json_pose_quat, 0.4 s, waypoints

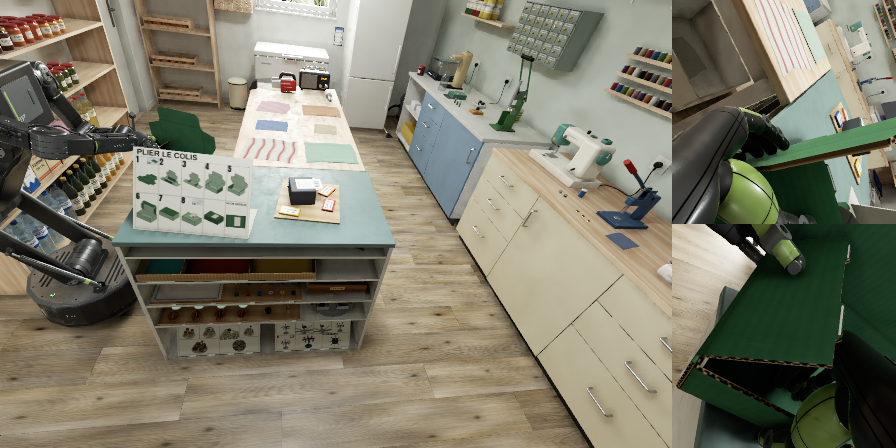R 542 -25 878, -2 -4 -100, 46 89 -4, 40, tips 14 15 125, 20 68 125, 4 72 125, -13 67 121, -28 70 109. L 533 89 949, 63 -78 0, -73 -60 34, 69, tips 16 -4 125, 21 -86 125, 4 -89 125, -12 -94 122, -27 -92 108. Base. Camera 1001 -1382 1701, 21 75 -63, 98 -17 12
{"right": {"position": [0.542, -0.025, 0.878], "rotation": [0.004, -0.237, -0.971, 0.022], "gripper": 0.040, "thumb": [0.014, 0.015, 0.125], "index": [0.020, 0.068, 0.125], "middle": [0.004, 0.072, 0.125], "ring": [-0.013, 0.067, 0.121], "little": [-0.028, 0.070, 0.109]}, "left": {"position": [0.533, 0.089, 0.949], "rotation": [0.407, 0.682, -0.190, 0.577], "gripper": 0.069, "thumb": [0.016, -0.004, 0.125], "index": [0.021, -0.086, 0.125], "middle": [0.004, -0.089, 0.125], "ring": [-0.012, -0.094, 0.122], "little": [-0.027, -0.092, 0.108]}, "base": [0.000, 0.000, 0.000]}

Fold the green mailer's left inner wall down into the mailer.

{"right": {"position": [0.539, -0.025, 0.871], "rotation": [0.005, -0.233, -0.972, 0.025], "gripper": 0.054, "thumb": [0.014, 0.016, 0.125], "index": [0.019, 0.082, 0.125], "middle": [0.004, 0.087, 0.127], "ring": [-0.012, 0.083, 0.123], "little": [-0.026, 0.084, 0.109]}, "left": {"position": [0.535, 0.086, 0.948], "rotation": [0.410, 0.681, -0.188, 0.577], "gripper": 0.064, "thumb": [0.016, -0.008, 0.125], "middle": [0.004, -0.087, 0.125], "ring": [-0.012, -0.093, 0.122], "little": [-0.028, -0.092, 0.108]}}
